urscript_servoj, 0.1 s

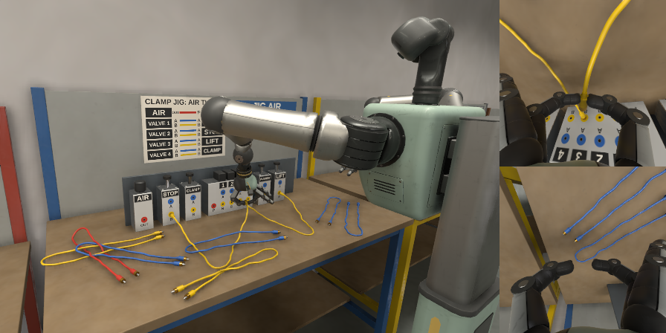R joints 131 63 -129 116 -77 11 49, 476 -365 186, 9 0 -100, 0 100 0, 24, tips 0 -22 129, 23 100 132, 0 20 130, -23 99 132. L joints 101 42 -116 98 -54 5 33, 593 186 82, 18 -23 -96, 41 90 -14, 6, tips 0 14 127, 23 -102 130, 0 -10 130, -23 -103 128. Torso joints 762. Base. Camera -337 809 527, 80 -54 -25, -55 -83 4
servoj([2.2886, 1.0953, -2.2573, 2.0331, -1.3479, 0.1887, 0.8600]) # right
rq_move(206) # right
set_thumb([0.000, -0.022, 0.129]) # right
set_index([0.023, 0.100, 0.132]) # right
set_middle([0.000, 0.020, 0.130]) # right
set_ring([-0.023, 0.099, 0.132]) # right
servoj([1.7680, 0.7346, -2.0192, 1.7074, -0.9449, 0.0839, 0.5748]) # left
rq_move(242) # left
set_thumb([0.000, 0.014, 0.127]) # left
set_index([0.023, -0.102, 0.130]) # left
set_middle([0.000, -0.010, 0.130]) # left
set_ring([-0.023, -0.103, 0.128]) # left
set_torso([0.762])
set_base([0.000, 0.000, 0.0000])

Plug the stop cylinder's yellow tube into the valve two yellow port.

servoj([2.2930, 1.0965, -2.2560, 2.0358, -1.3519, 0.1913, 0.8612]) # right
rq_move(205) # right
set_index([0.023, 0.103, 0.128]) # right
set_middle([0.000, 0.020, 0.131]) # right
set_ring([-0.023, 0.103, 0.128]) # right
servoj([1.7135, 0.7013, -1.9849, 1.5701, -0.9062, 0.1321, 0.7271]) # left
rq_move(255) # left
set_thumb([0.000, -0.003, 0.117]) # left
set_index([0.023, -0.104, 0.128]) # left
set_middle([0.000, 0.017, 0.109]) # left
set_torso([0.760])
set_base([0.000, 0.000, -0.0002])
